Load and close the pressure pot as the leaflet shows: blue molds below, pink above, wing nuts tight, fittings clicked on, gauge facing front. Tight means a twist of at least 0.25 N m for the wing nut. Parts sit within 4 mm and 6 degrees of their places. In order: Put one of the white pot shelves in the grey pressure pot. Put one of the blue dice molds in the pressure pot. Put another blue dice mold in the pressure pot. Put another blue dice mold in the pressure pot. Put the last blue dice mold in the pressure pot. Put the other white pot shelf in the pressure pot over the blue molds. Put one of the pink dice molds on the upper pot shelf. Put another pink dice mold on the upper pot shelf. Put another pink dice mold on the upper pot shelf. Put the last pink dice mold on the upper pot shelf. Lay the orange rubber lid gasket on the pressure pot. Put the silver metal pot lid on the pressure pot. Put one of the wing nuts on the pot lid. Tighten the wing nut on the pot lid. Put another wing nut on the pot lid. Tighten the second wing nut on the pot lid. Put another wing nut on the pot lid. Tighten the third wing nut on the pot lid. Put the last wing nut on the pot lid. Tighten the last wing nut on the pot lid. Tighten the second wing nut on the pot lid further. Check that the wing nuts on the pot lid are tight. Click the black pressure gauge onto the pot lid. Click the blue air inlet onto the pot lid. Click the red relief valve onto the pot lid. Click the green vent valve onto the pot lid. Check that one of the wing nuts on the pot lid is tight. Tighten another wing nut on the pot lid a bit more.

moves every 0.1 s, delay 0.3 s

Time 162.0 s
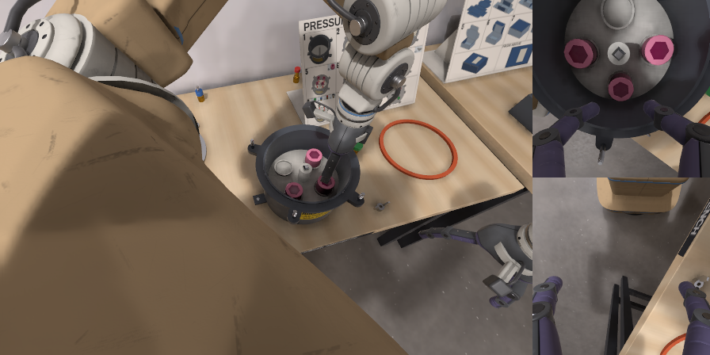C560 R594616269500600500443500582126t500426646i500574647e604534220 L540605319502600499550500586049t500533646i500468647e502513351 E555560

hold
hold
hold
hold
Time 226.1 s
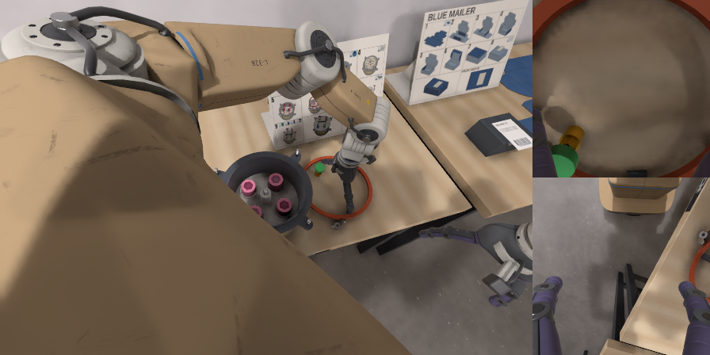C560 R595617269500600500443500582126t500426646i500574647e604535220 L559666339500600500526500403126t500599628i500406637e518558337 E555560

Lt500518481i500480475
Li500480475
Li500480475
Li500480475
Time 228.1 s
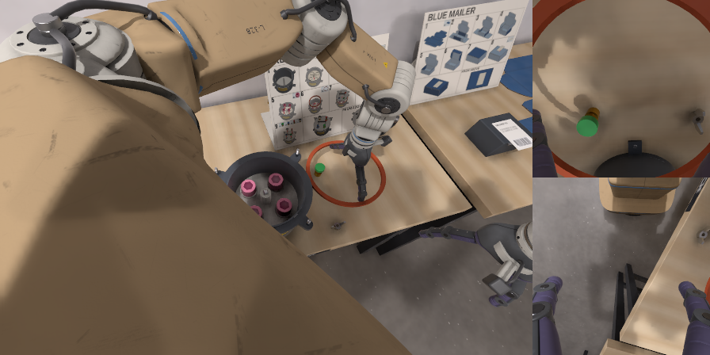C560 R595617269500600500443500582126t500426646i500574647e604535220 L562648341500600500526500403126t500598628i500405636e517546342 E555560

R499494499 L499493498i500482476
R499487499e499489501 L499487498i500482476e502490498
R499481498e499483501 L499480499i500482476e502483497
R499474498e499477501 L499473499i500482476e502477497
R499474498e499477501 L498473499t500519480i500482476e502477497
R499474499e498477502 L498474499i500482477e502477497
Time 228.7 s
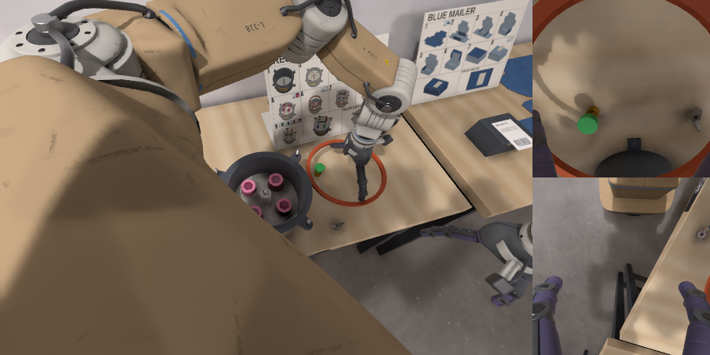C560 R595615269500600500443500582126t500426646i500574647e604532220 L562647341500600500526500403126t500598629i500405636e517543342 E555560

R499476499e498477502 L498476499i500482477e502479497
R499477499e499478501 L499476499i500482476e503479497
R499478498e499479501 L499477499i500482477e503480497
R499478498e499480501 L499477498i500482477e503481497
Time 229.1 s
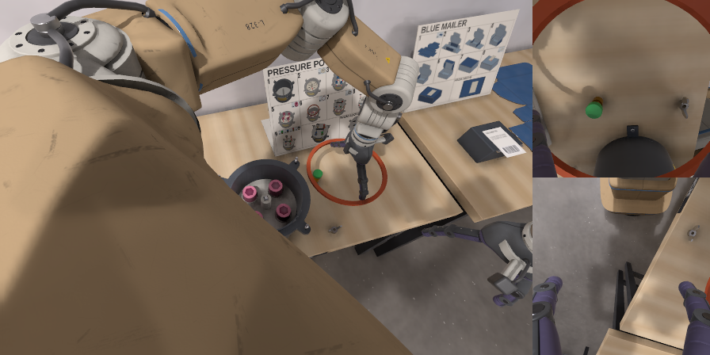C560 R595614270500600500443500582126t500426646i500574647e604533220 L562646341500600500526500403126t500598629i500405636e517544342 E555560

R499478498e499479501 L499478498i500482477e503481497
R499481498e499482502 L499481499i500482477e503483496
R499488498e499487502 L499488499i500482477e504489495
L499494499i500482477
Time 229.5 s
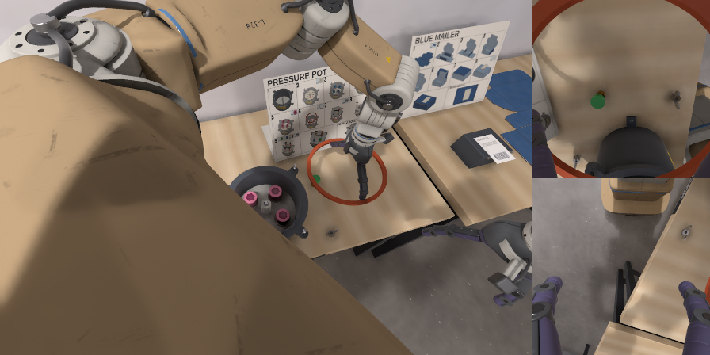C560 R595614270500600500443500582126t500426646i500574647e604532220 L562646341500600500526500403126t500598629i500405636e518542342 E555560

Li500482477
Lt500519481i500482477
Lt500519481i500481476
Li500481476
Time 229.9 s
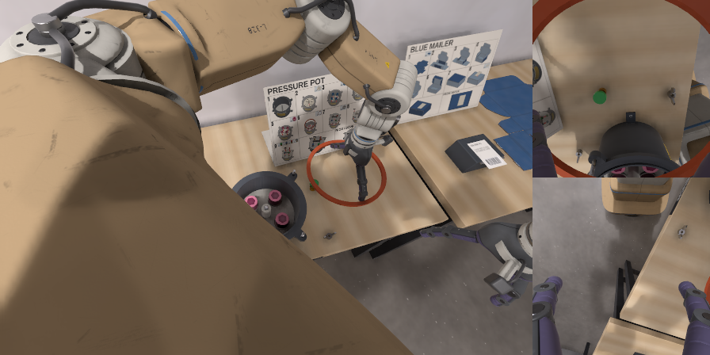C560 R595616270500600500443500582126t500426646i500574647e604534220 L563648341500600500526500403126t500598628i500405636e518545341 E555560

Li500480475
L497498498t500519480i500481475
L494498496t500519480i500481475
L490498495i500481476
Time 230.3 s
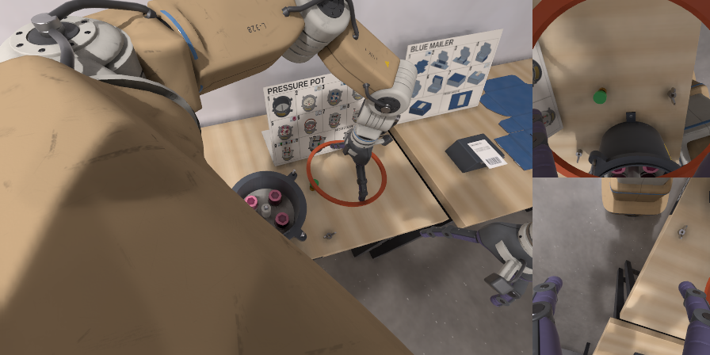C560 R595616270500600500443500582126t500426646i500574647e604534220 L562648341500600500526500403126t500599628i500406637e518544342 E555560

L486498494i500481476
L483498494t500518481i500481476
L480498492i500481476
L477498490i500481476
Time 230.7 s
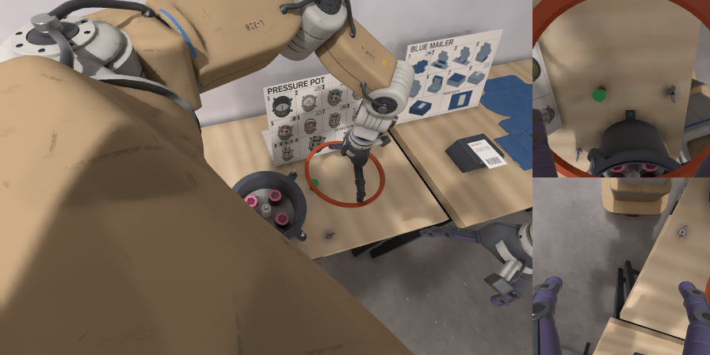C560 R595616270500600500443500582126t500426646i500574647e604534220 L560648340500600500526500403126t500599628i500406637e515544344 E555560

L476498490i500481476
L474498490501500501500t500518481i500481476
L472497489i500481476
L473497489i500481476
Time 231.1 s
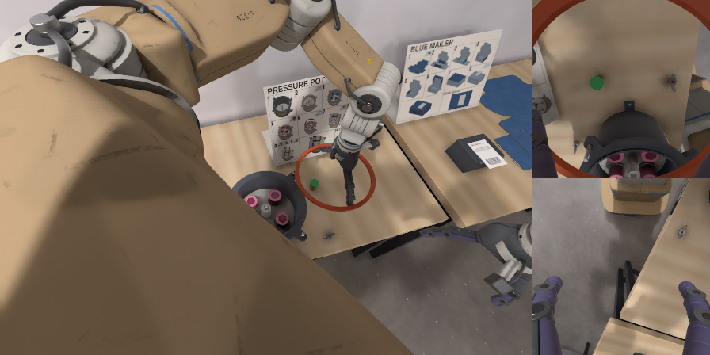C560 R595616270500600500443500582126t500426646i500574647e604534220 L552648337500600500526500403126t500599628i500406637e511543348 E555560

L473498489500500500500t500518481i500481476
L473498490i500481476
L472497490t500517482i500481476
L472497490i500481476
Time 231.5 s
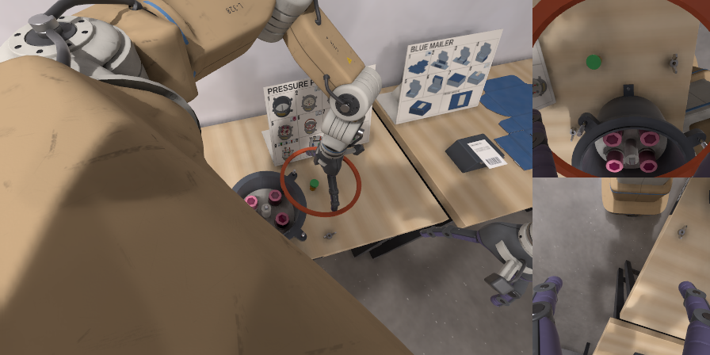C560 R595616270500600500443500582126t500426646i500574647e604534220 L540647333500600501526501403126t500599628i500406636e504542354 E555560

L473498489501500501500i500481476
L473499489t500517483i500480475
R500499498 L474499489i500480475e488507505
L473498489t500517483i500480475e484510506
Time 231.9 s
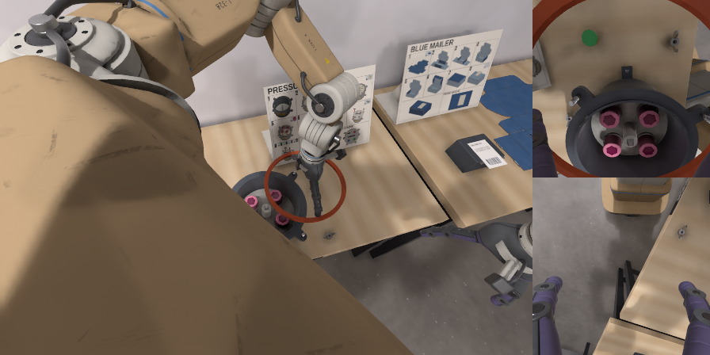C560 R595616270500600500443500582126t500426646i500574647e605534220 L528647329500600502526502403126t500600627i500407637e499542357 E555560

L472498489i500480475
L472499489501500500500i500479475
L473499488i500479475
L477500489t500517482i500479474
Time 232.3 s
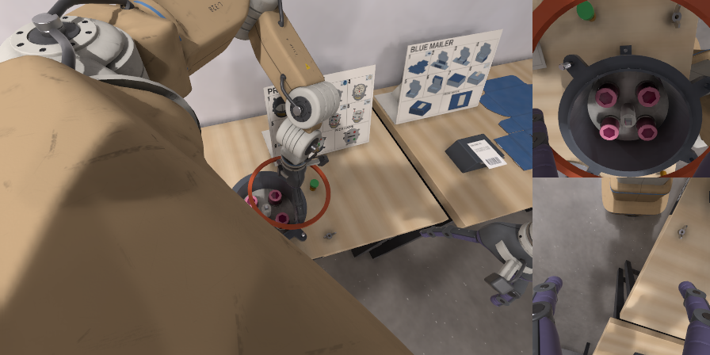C560 R596616270500600500443500582126t500426646i500574647e604534220 L517647325500600502526502403126t500601627i500408638e492546359 E555560

L482506491i500479475e491513501
L487510494i500481476e490517500
L493512497i500481476e492515499
L498512498t500518481i500481476
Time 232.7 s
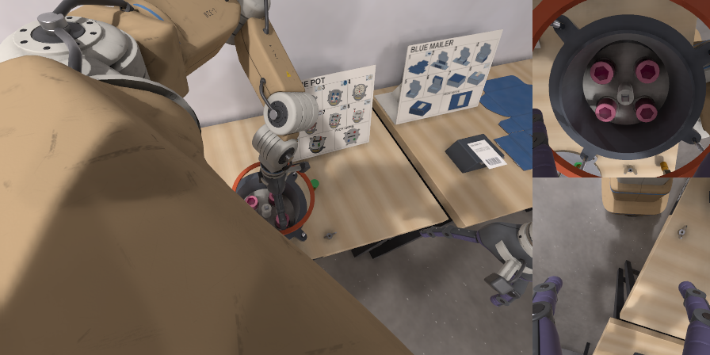C560 R596616270500600500443500582126t500426646i500574647e605534220 L506648321500600503526503403126t500599628i500406637e489550360 E555560

L499512498i500481476
L499511498i500481476
L499509498t500518481i500481476
L499506498i500481476
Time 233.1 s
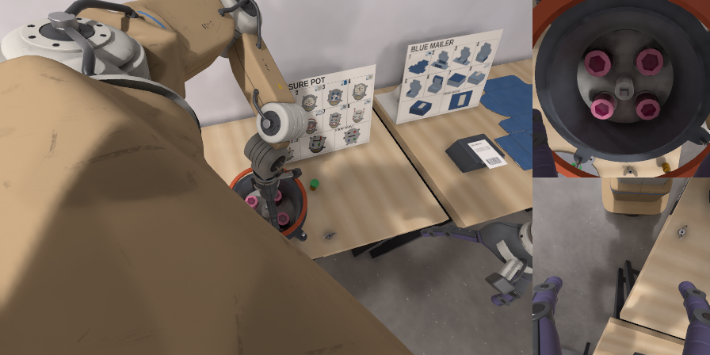C560 R596616270500600500443500582126t500426646i500574647e605534220 L504653320499600503526503403126t500599628i500406637e487555359 E555560

Li500481476
L500499498t500518481i500481476
Li500481476
Lt500518482i500481476
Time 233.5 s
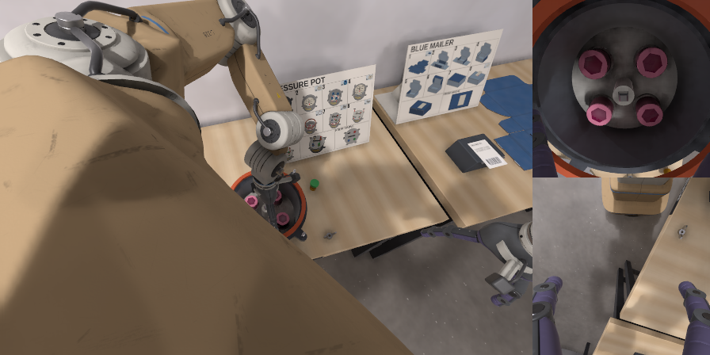C560 R596616270500600500443500582126t500426646i500574647e605534220 L503658320499600503526503403126t500599628i500406636e486557359 E555560

Li500481476
Li500481475
L500498498i500480475
Li500480475
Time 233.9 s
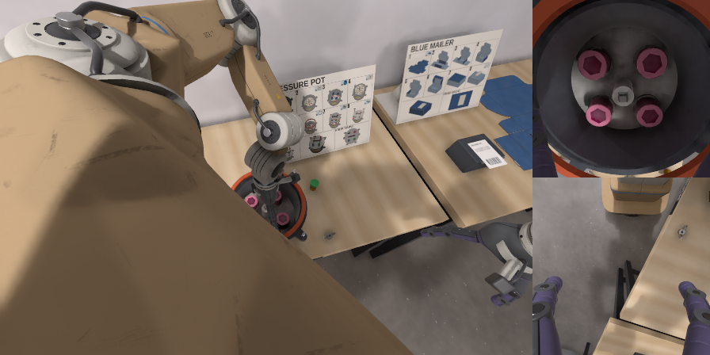C560 R596616270500600500443500582126t500426646i500574647e605534220 L503658320499600503526503403126t500599628i500406637e486557359 E555560

Li500479475
Li500479475
Li500479475
Lt500517483i500480475
L500500499i500480475
L501501500501500500500t500517482i500479475
L500502500i500479474
L500502500501500500500i500480475
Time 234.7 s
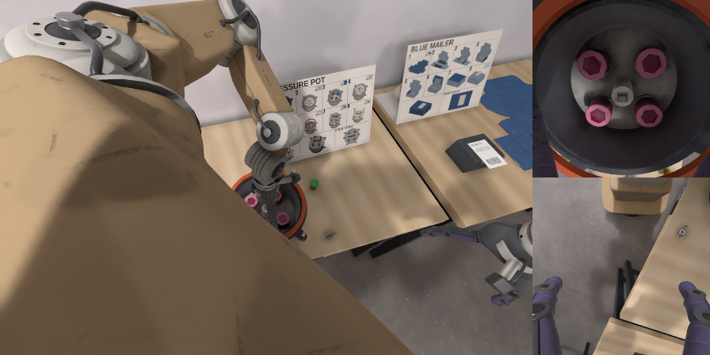C560 R596616270500600500443500582126t500426646i500574647e605534220 L504658320499600503526503403126t500601627i500408638e486558359 E555560

L500502500i500480475
L500502499501500500500t500517481i500480475
L499501499i500481476
Lt500517482i500481476
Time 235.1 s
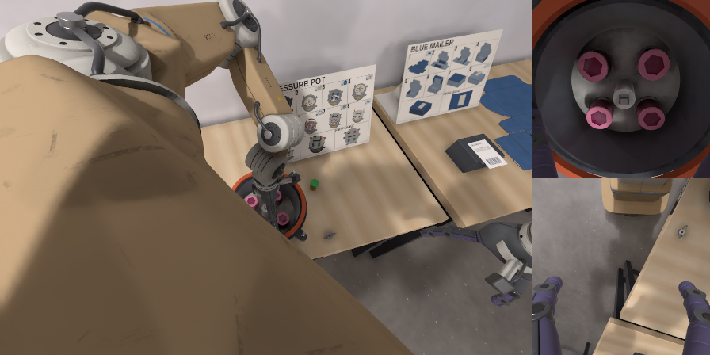C560 R596616270500600500443500582126t500426646i500574647e605534220 L504659320499600504526504403126t500599628i500407637e487558358 E555560

Li500481475
Lt500518482i500481476
Li500480475
Li500480475
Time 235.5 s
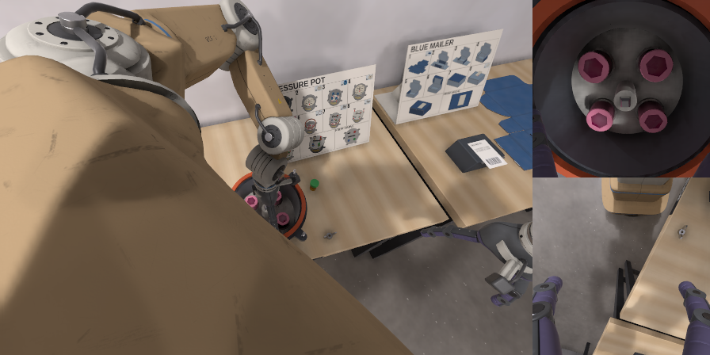C560 R596616270500600500443500582126t500426646i500574647e605534220 L504660320499600505526505403126t500599627i500406637e487559358 E555560

Li500479475
L500500498i500479475
Lt500517482i500479474
Li500480475
Li500481476
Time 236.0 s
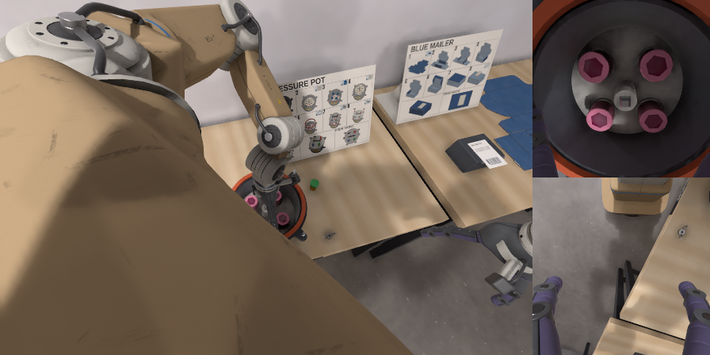C560 R596616270500600500443500582126t500426646i500574647e605534220 L504660320499600505526505403126t500601627i500408638e487559358 E555560

Li500481476
Lt500512490i500486483
Lt500506497i500512507
Li500512506
Lt500503498i500507503
Lt500500499i500504501
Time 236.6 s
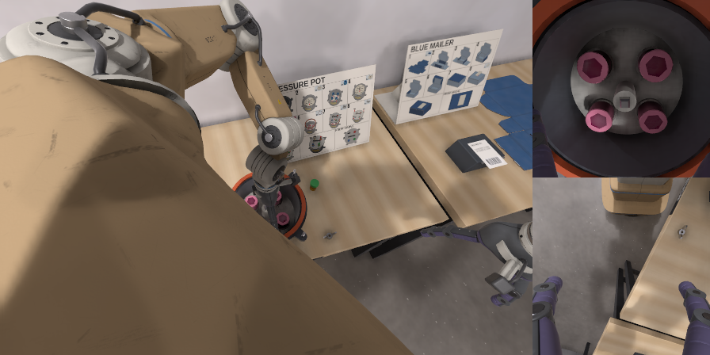C560 R596616270500600500443500582126t500426646i500574647e605534220 L504660320499600505526505403126t500600628i500407637e487559358 E555560

hold
hold
hold
hold
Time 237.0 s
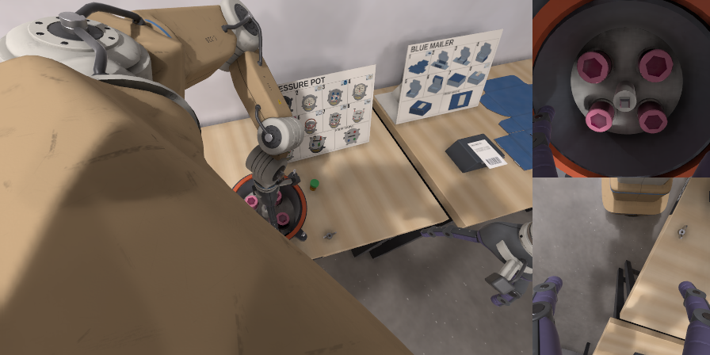C560 R596616270500600500443500582126t500426646i500574647e605534220 L504660320499600505526505403126t500603626i500418643e487559358 E555560

hold
L499497499
L499495500
L500495501
L500495501
L499496502
L499497502
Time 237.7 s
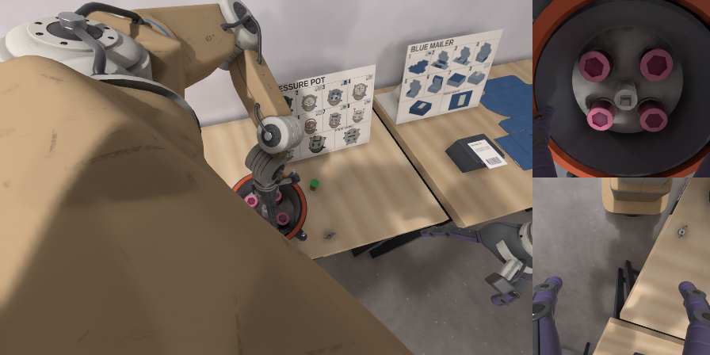C560 R596616270500600500443500582126t500426646i500574647e605534220 L504659321499600505526505403126t500603626i500418643e487559358 E555560

L499498502
L499498502
L499499502
L499499501
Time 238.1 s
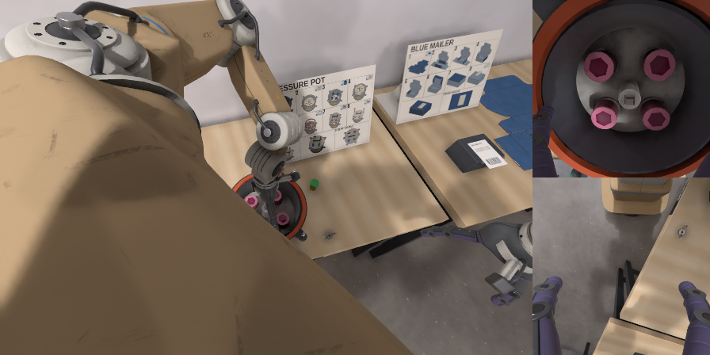C560 R596616270500600500443500582126t500426646i500574647e605534220 L503659322499600505526505403126t500603626i500419643e485557359 E555560

L499498500
hold
hold
hold
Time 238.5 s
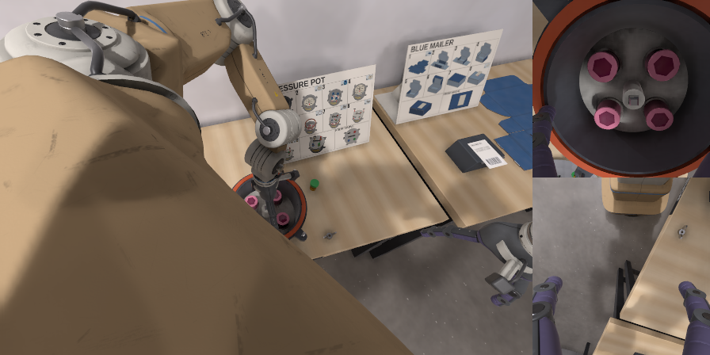C560 R596616270500600500443500582126t500426646i500574647e605534220 L503658323499600505526505403126t500603626i500419643e484557360 E555560

L500493499t500486511i500517503
L500487499
L498479499499498500500i500512502
L496474500498495500500t500486510i500513500
L492477504498490500500t500487508i500512500
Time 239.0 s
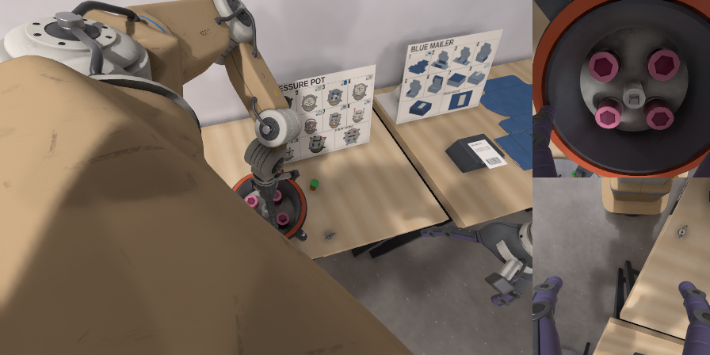C560 R596616270500600500443500582126t500426646i500574647e605534220 L503658323499600505526505403126t500601628i500422645e484556360 E555560

L488484508499486500500t500487508i500512500
L485489510499483500500t500487504i500512500
L485491511499482500500t500488502i500512500
L485492511499482500500t500488501i500512500
